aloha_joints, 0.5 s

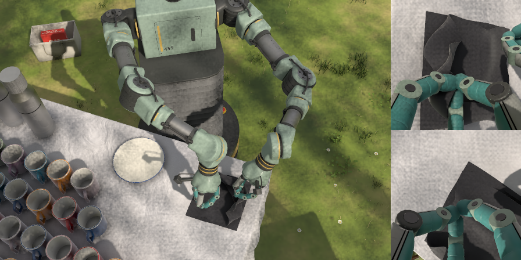R joints 98 -4 -117 53 -114 85 64, 673 -12 61, 33 -19 -93, -80 46 -38, 0, tips 0 -4 143, 10 3 147, -9 5 147. L joints 77 29 -71 68 -110 83 -70, 658 113 67, 19 -51 -84, 12 -83 54, 0, tips 0 5 147, 5 -3 143, -10 -6 146. Torso joints 206. Camera 1193 -54 1278, -56 4 -83, 15 99 -5
[1.337, 0.509, -1.232, 1.179, -1.925, 1.441, -1.229, 0.00, 0.000, 0.005, 0.147, 0.005, -0.003, 0.143, -0.010, -0.006, 0.146, 1.714, -0.077, -2.041, 0.916, -1.993, 1.491, 1.109, 0.00, 0.000, -0.004, 0.143, 0.010, 0.003, 0.147, -0.009, 0.005, 0.147, 0.206]

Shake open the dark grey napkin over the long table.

[1.336, 0.509, -1.232, 1.179, -1.925, 1.441, -1.229, 0.22, 0.000, -0.023, 0.126, -0.020, 0.011, 0.121, 0.023, 0.013, 0.117, 1.684, -0.084, -2.011, 0.804, -1.930, 1.505, 0.986, 0.43, 0.000, -0.042, 0.146, 0.037, 0.023, 0.149, -0.036, 0.022, 0.148, 0.206]
